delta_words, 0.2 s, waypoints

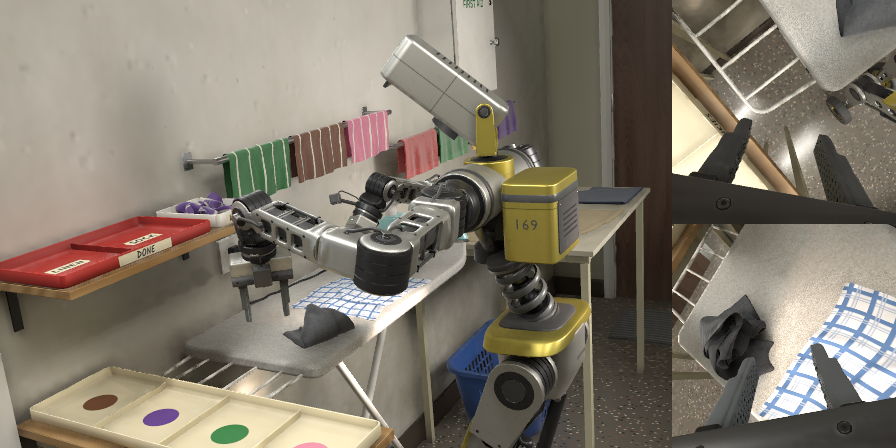R -43 516 1722, -55 77 -31, -22 22 95, 50. L -179 483 1352, -2 98 21, 99 -1 14, 60. Base. Camera 1513, -2 24 97, 99 10 0

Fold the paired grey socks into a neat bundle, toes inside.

R left 4 down 7 near 13 tipnear 6 cw 4 tipright 3 open 1 L right 0 B500500500
